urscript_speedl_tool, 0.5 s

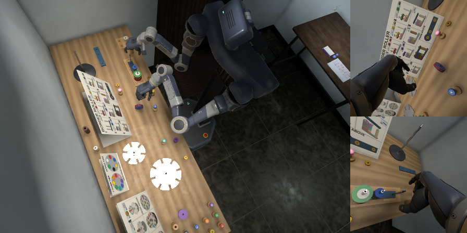R -128 1223 901, 0 99 12, -100 -1 7, 47, tips 15 4 124, 15 89 125, 6 43 74, -9 40 66, -21 39 59. L -36 1185 550, 3 91 -42, 100 0 7, 26, tips 15 -18 125, 15 -75 125, 6 -43 74, -10 -40 66, -21 -39 60. Base. Camera 1393, 12 93 35, 99 -13 0

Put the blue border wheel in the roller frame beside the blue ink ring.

speedl(in_tool([-0.147, 0.073, 0.090, 0.01, 0.47, 0.06]), a=5) # right
rq_move(129) # right
set_thumb([0.000, 0.000, 0.000]) # right
set_index([0.000, 0.000, 0.000]) # right
set_middle([0.000, 0.000, 0.000]) # right
set_ring([0.000, 0.000, 0.000]) # right
set_little([0.000, 0.000, 0.000]) # right
speedl(in_tool([0.135, -0.060, 0.158, -0.11, -0.62, -0.12]), a=5) # left
rq_move(187) # left
set_thumb([0.000, 0.000, 0.000]) # left
set_index([0.000, 0.000, 0.000]) # left
set_middle([0.000, 0.000, 0.000]) # left
set_ring([0.000, 0.000, 0.000]) # left
set_little([0.000, 0.000, 0.000]) # left
set_base([0.000, 0.000, 0.000])
